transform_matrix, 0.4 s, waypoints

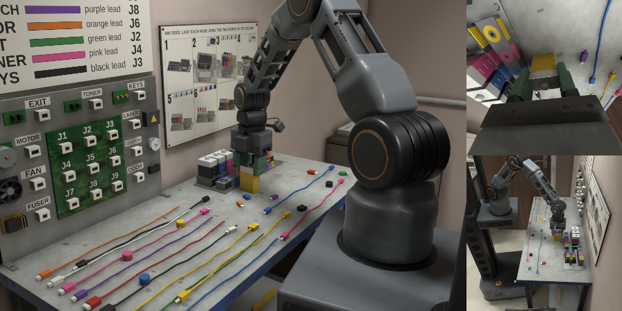R 432 -289 913, 0 0 -100, -98 22 0, 44. Base. Camera 4 690 1301, 42 -85 -32, -90 -44 0
matrix: -0.221 -0.975 0.001 0.432 -0.975 0.221 0.003 -0.289 -0.003 0.000 -1.000 0.913; gripper: 0.044
base: 0.000 0.000 0.000

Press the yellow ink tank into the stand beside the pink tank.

matrix: -0.221 -0.975 0.001 0.432 -0.975 0.221 0.003 -0.289 -0.003 0.000 -1.000 0.921; gripper: 0.034
